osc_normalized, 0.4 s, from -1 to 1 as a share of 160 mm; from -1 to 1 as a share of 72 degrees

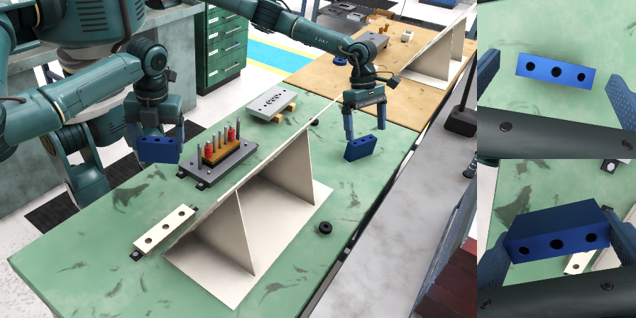R 338 -98 144, 1 -1 -100, 83 55 0, 90. L 664 364 87, 37 -16 -91, -40 -92 0, 110. Base. Camera 858 -526 644, -44 64 -63, 80 60 5

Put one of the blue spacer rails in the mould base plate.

[0.097, 0.355, 0.172, 0.000, 0.001, -0.307, -0.38, 0.000, 0.000, 0.000, 0.000, 0.000, 0.000, -1.00, 0.000, 0.000, 0.000]
